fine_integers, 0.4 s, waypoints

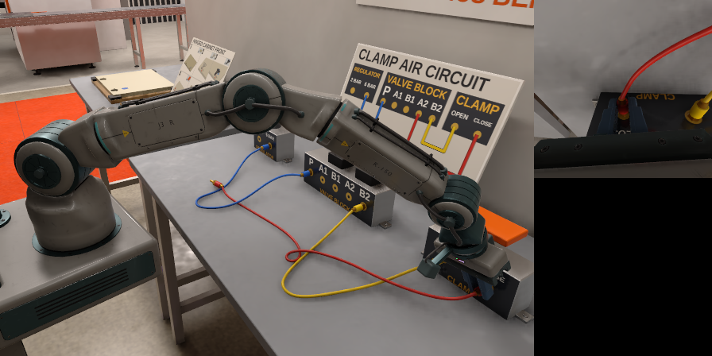R 592 -560 50, 40 -19 -90, 14 98 -14, 15. Base. Camera -94 -788 599, 56 69 -46, 78 -63 -1
59243,-56031,4990,1467,27000,-2365,1485,0,0,0

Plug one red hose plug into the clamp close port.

61661,-55787,5158,1275,26942,-2406,36,0,0,0
